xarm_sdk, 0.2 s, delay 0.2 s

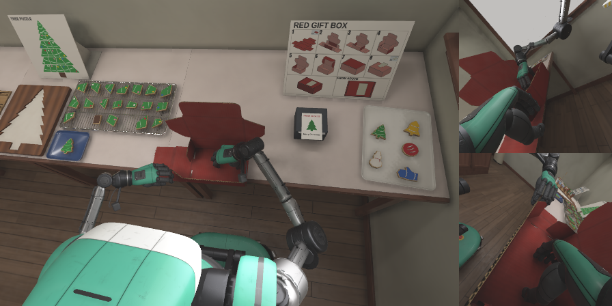R 461 -45 817, 1 1 -100, 5 100 1, 64, tips 15 6 124, 21 85 125, 4 85 125, -13 87 122, -27 89 109. L 367 186 838, 14 -40 -90, -30 85 -43, 25, tips 15 -27 124, 21 -67 126, 4 -67 125, -12 -67 121, -27 -70 109. Base. Camera 149 -210 1764, 36 16 -92, 13 -98 -12
right.set_servo_cartesian([461.0, -44.8, 816.7, 179.4, 0.6, 177.3])
right.set_gripper_position(564)
right.move_thumb(15.3, 6.3, 123.7)
right.move_index(21.0, 84.8, 125.2)
right.move_middle(4.2, 85.2, 124.7)
right.move_ring(-12.9, 86.6, 121.5)
right.move_little(-27.5, 89.3, 109.2)
left.set_servo_cartesian([367.2, 186.2, 838.0, -154.8, 0.1, -160.4])
left.set_gripper_position(225)
left.move_thumb(15.4, -26.8, 123.9)
left.move_index(21.4, -67.0, 125.8)
left.move_middle(3.5, -67.3, 125.0)
left.move_ring(-11.9, -67.1, 121.1)
left.move_little(-27.3, -69.7, 109.0)
base.move(0.0, 0.0, 0.0)

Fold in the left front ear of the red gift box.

right.set_servo_cartesian([460.3, -46.0, 803.6, 179.3, 0.2, 177.3])
right.set_gripper_position(548)
right.move_thumb(15.4, 8.5, 124.1)
right.move_index(21.0, 84.9, 125.9)
right.move_middle(4.2, 85.4, 124.8)
right.move_little(-27.3, 89.6, 108.7)
left.set_servo_cartesian([407.0, 179.0, 838.0, -154.8, 0.1, -165.2])
left.set_gripper_position(232)
left.move_thumb(15.4, -26.6, 123.9)
left.move_middle(3.5, -67.4, 124.9)
left.move_ring(-12.9, -68.2, 122.1)
left.move_little(-27.5, -69.8, 109.1)
